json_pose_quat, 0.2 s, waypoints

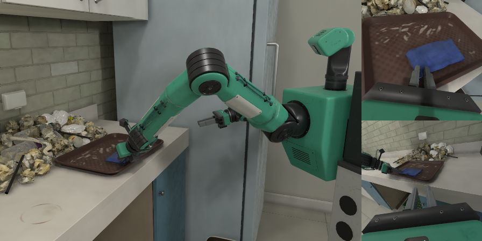R 473 322 104, 27 94 -23, 96 -27 0, 20. L 398 706 25, 75 14 -64, 19 -98 1, 12. Camera -737 995 481, 87 -41 -25, -43 -90 0
{"right": {"position": [0.473, 0.322, 0.104], "rotation": [0.374, -0.625, -0.472, -0.497], "gripper": 0.020}, "left": {"position": [0.398, 0.706, 0.025], "rotation": [0.038, -0.902, -0.088, -0.421], "gripper": 0.012}}

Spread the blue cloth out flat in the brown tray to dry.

{"left": {"position": [0.397, 0.705, 0.024], "rotation": [0.037, -0.902, -0.088, -0.420], "gripper": 0.009}}
